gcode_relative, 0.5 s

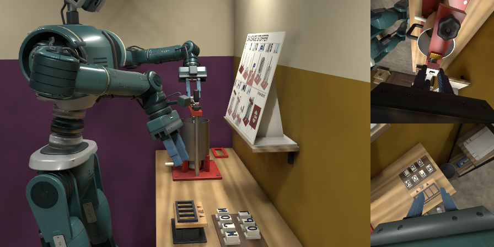R 392 -266 1026, 41 -10 -91, -23 -97 0, 40. L 383 320 1108, 10 -51 -86, 98 19 0, 27. Base. Camera 504 -1284 1326, -10 98 -20, 100 9 -1

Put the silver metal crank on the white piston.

T2 G91 G1 X0.7 Y0.4 Z0.5 A-0.2 B-0.3 C0.0 S0.0
